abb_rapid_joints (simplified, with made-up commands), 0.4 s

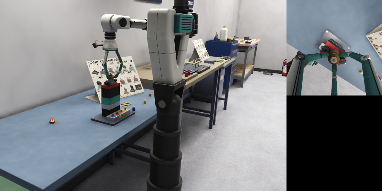R joints 87 58 -86 134 89 -92 161, 437 -191 238, 0 0 -100, 10 -99 0, 36, tips 0 -25 199, 20 13 199, -21 13 199. Torso joints 420. Base. Camera -382 926 548, 46 -84 -29, -87 -49 3
MoveAbsJ [87.0,57.7,-85.8,134.4,89.3,-92.3,160.7], v10, fine, tool0;
g_MoveTo 36.0;
Set_thumb [0.0,-25.2,198.6];
Set_index [19.6,12.9,198.9];
Set_middle [-21.1,12.8,198.9];
Set_torso [420.1];
Set_base [0.0,0.0,0.0];

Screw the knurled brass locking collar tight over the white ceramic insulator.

MoveAbsJ [87.0,57.4,-86.1,134.5,88.9,-92.5,107.8], v10, fine, tool0;
g_MoveTo 42.9;
Set_thumb [0.0,-28.1,198.6];
Set_index [23.7,14.8,198.9];
Set_middle [-24.5,14.8,198.9];
Set_torso [422.0];
Set_base [-0.1,0.1,0.0];
